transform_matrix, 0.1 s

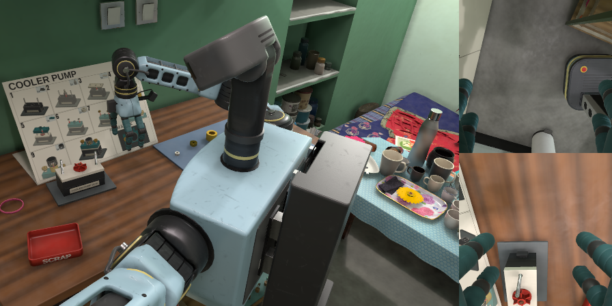R 500 -262 155, -1 -1 -100, -89 46 0, 74, tips 19 -45 131, 19 45 131, -19 45 131, -19 -45 131. L 337 471 221, 0 0 -100, 0 -100 0, 112, tips 19 66 131, 19 -66 131, -19 -66 131, -19 66 131. Base. Camera -160 576 811, 32 -78 -55, -89 -44 11
right matrix: -0.462 -0.887 -0.007 0.500 -0.887 0.462 -0.006 -0.262 0.008 0.003 -1.000 0.155; gripper: 0.074; thumb: 0.019 -0.045 0.131; index: 0.019 0.045 0.131; middle: -0.019 0.045 0.131; ring: -0.019 -0.045 0.131
left matrix: 1.000 -0.001 -0.001 0.337 -0.001 -1.000 0.000 0.471 -0.001 0.000 -1.000 0.221; gripper: 0.112; thumb: 0.019 0.066 0.131; index: 0.019 -0.066 0.131; middle: -0.019 -0.066 0.131; ring: -0.019 0.066 0.131
base: 0.000 0.000 0.000

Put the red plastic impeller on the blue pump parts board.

right matrix: -0.461 -0.887 0.004 0.537 -0.887 0.461 -0.005 -0.216 0.002 -0.006 -1.000 0.153; gripper: 0.075; thumb: 0.019 -0.046 0.131; middle: -0.019 0.046 0.131
left matrix: 1.000 -0.001 -0.002 0.337 -0.001 -1.000 -0.003 0.471 -0.002 0.003 -1.000 0.221
